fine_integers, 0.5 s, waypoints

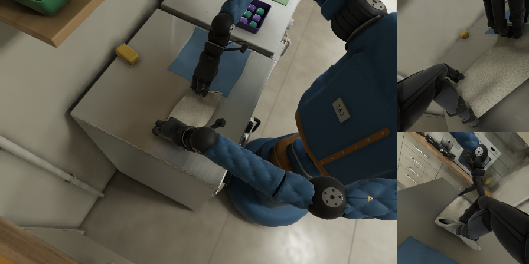R 465 -300 905, 13 14 -98, 67 72 19, 0, tips 17 35 124, 24 52 125, 6 50 125, -13 48 121. L 604 -178 871, 2 -3 -100, -53 85 -3, 95, tips 17 10 123, 29 -101 125, 6 -103 124, -18 -102 121. Camera 694 107 1618, -21 -34 -92, -94 32 9
46466,-30035,90480,11247,28432,2773,0,1697,3454,12445,2387,5173,12532,560,5027,12495,-1261,4763,12134,60429,-17792,87128,-8603,30144,-519,9496,1682,951,12292,2850,-10061,12522,560,-10330,12419,-1756,-10233,12121

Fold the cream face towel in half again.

46478,-30051,90463,11239,28434,2758,0,2167,7128,10667,2198,2905,11471,560,3975,11900,-1303,4720,12118,60200,-17532,88927,-8669,30139,-645,8678,1681,152,12292,2799,-9804,12373,560,-9665,12424,-1706,-9733,12121
